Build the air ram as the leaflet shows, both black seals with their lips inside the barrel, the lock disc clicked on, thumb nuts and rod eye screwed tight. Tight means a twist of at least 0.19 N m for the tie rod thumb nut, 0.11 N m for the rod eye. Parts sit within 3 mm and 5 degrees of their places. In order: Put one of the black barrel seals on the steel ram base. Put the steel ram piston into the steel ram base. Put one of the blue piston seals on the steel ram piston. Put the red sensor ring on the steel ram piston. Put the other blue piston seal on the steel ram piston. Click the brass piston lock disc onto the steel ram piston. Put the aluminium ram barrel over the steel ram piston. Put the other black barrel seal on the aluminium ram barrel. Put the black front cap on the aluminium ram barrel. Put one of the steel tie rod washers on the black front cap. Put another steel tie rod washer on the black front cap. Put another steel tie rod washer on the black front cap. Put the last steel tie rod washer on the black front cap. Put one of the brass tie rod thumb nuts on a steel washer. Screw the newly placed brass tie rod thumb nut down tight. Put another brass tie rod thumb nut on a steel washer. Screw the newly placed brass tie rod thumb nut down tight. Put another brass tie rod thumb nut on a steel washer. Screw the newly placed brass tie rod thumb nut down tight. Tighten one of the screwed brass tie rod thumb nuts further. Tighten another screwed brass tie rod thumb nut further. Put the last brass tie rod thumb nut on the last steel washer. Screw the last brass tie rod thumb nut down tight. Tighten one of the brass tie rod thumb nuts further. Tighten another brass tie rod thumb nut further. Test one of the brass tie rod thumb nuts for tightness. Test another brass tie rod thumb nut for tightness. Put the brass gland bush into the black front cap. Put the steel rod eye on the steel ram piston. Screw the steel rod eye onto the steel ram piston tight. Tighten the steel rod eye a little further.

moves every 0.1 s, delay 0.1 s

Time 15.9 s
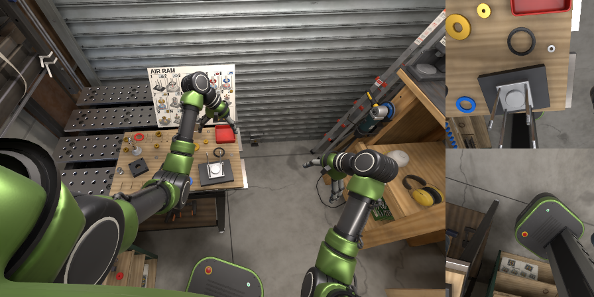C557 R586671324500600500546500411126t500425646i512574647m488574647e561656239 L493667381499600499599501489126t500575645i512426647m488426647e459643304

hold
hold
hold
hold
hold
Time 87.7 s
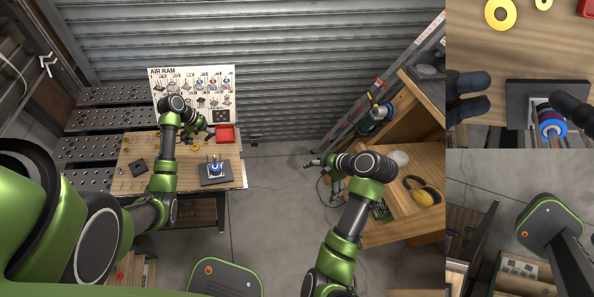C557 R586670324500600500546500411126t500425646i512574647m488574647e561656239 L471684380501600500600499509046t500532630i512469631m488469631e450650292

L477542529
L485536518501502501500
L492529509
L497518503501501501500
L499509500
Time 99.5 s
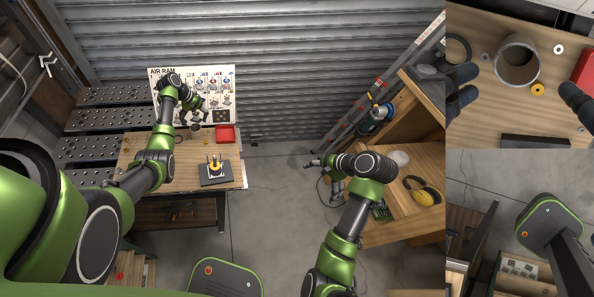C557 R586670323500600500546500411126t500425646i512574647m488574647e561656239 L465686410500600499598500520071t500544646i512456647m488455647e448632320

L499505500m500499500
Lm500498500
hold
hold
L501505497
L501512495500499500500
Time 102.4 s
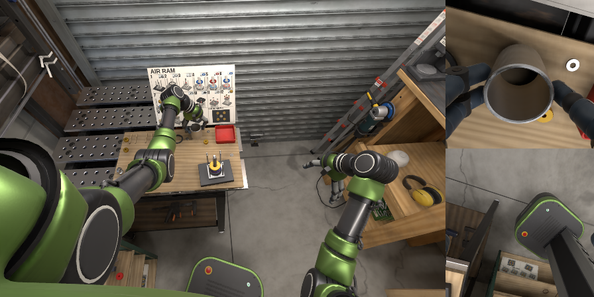C557 R586670323500600500546500411126t500425646i512574647m488574647e561656239 L465699410500600500598500521052t500535646i512466647m488466647e448633320

Lt500482495i500513497m500513497
Li500513497
Li500514497m500514497
L500495499
L500489498
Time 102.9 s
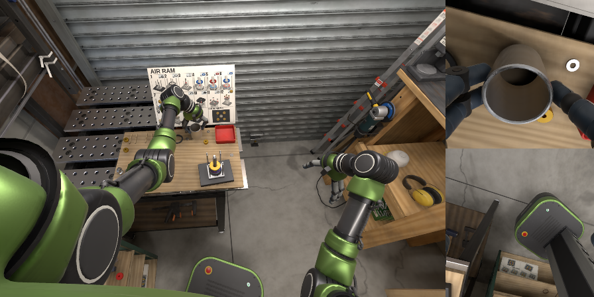C557 R586670323500600500546500411126t500425646i512574647m488574647e561656239 L465699410500600500598500521049t500532645i512467647m488467646e448633320

L501478496
L503468492
L508457482500501500500
L513450471
L518449460500501500500
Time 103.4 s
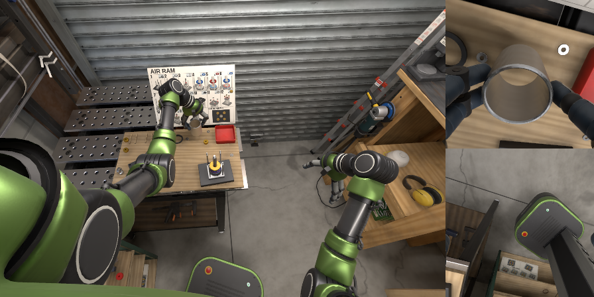C557 R586670323500600500546500411126t500425646i512574647m488574647e561656239 L466687406500600500598500521048t500532645i512467647m488467646e448635316

L522451452500501500500
L525456446
L526461442499501500500
L528465440
L528469439499501500500
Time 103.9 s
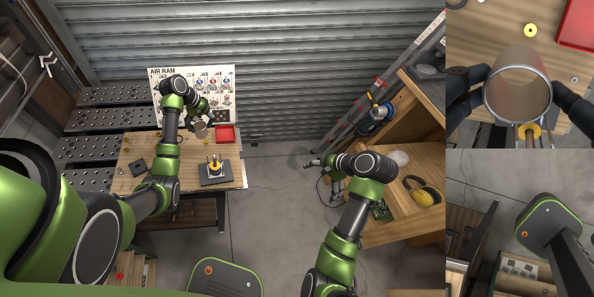C557 R586670323500600500546500411126t500425646i512574647m488574647e561656239 L476668386500600501598500519048t500532645i512467647m488467646e452645303

L528472439499502500500
L527476440
L524482447
L520488455
L515495467
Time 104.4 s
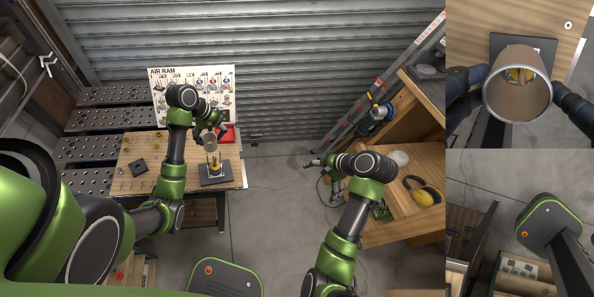C557 R586670324500600500546500411126t500425646i512574647m488574647e561656240 L488657360500600501598500518048t500532645i512467647m488467646e455652288

L510501477
L505502487
hold
hold
hold
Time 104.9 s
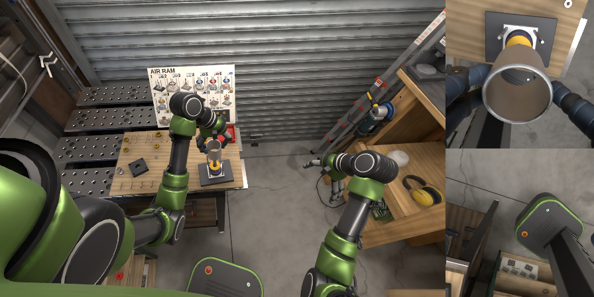C557 R586670324500600500546500411126t500425646i512574647m488574647e561656240 L490658354500600500598500518048t500532645i512467647m488467646e455653283

L500510499
L499521499
L499533498
L499539498500500499500
L499540499
L499537499
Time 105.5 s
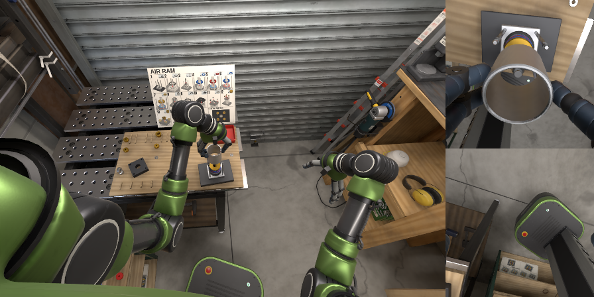C557 R586670324500600500546500411126t500425646i512574647m488574647e561656240 L490667354500600500598500518048t500532645i512467647m488467646e454655278

L499530499500500500500
L500523499
L500518499
L500517498
L500516499
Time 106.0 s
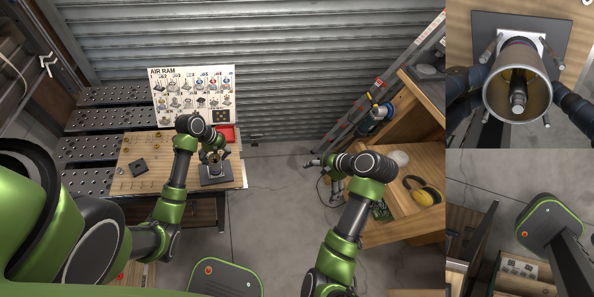C557 R586670324500600500546500411126t500425646i512574647m488574647e561656240 L490680354500600499598500518048t500532645i512467646m488467646e453656273

L500516498
L500515499
L500514498
L500512499
L500509499
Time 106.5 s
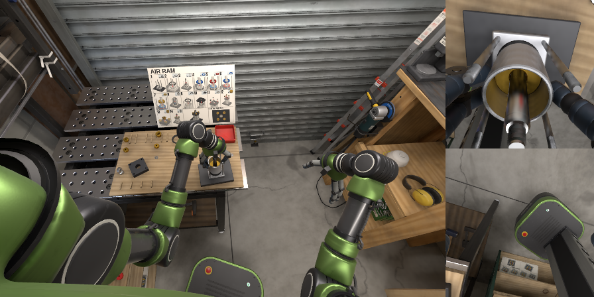C557 R586670324500600500546500411126t500425646i512574647m488574647e561656240 L490687354500600499598500517048t500532645i512467646m488467646e452657271

L500506499
hold
hold
L500499499
hold
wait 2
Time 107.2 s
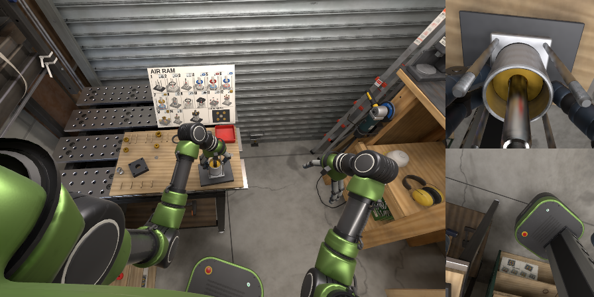C557 R586670324500600500546500411126t500425646i512574647m488574647e561656240 L490690354500600500598500517048t500532645i512467646m488467646e452657270

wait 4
Lt500485497
Lt500493499i500507499m500506499
Lt500501500i500499500m500499500
Lt500501500i500498500m500498500
Lt500502500i500497500m500497500
Lt500503500i500497500m500497500
Lt500509500i500492500m500492500
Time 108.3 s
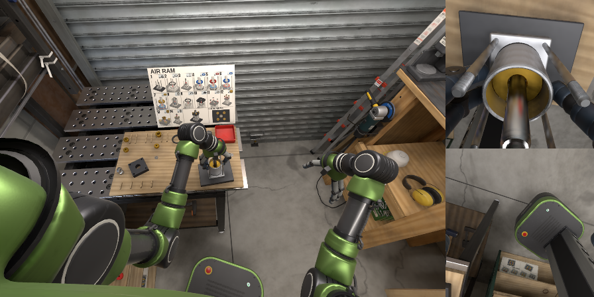C557 R586670324500600500546500411126t500425646i512574647m488574647e561656240 L490690354500600500598500517054t500535645i512464646m488464646e452657270

Li500493500
hold
hold
hold
L500497499
L500494499
